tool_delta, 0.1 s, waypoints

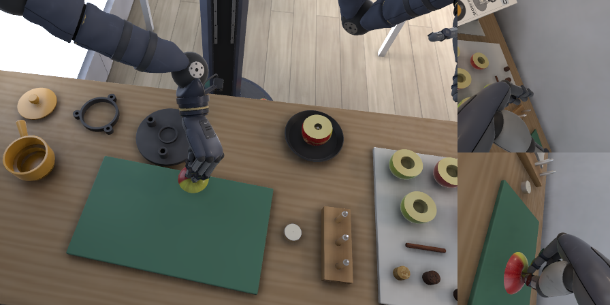R -60 710 297, -42 77 -47, 74 0 -67, 0, tips 15 39 125, 16 55 126, 6 44 71, -10 40 63, -22 39 56. L 406 476 414, -79 1 -62, -57 -39 72, 96, tips 15 12 123, 21 -106 124, 4 -106 125, -13 -107 122, -28 -104 102. Camera 797, 2 90 44, 100 -3 0

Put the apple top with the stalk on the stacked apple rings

R524519451474499467500t500504498i501496499m500500500r500500500l500500500 L500500500
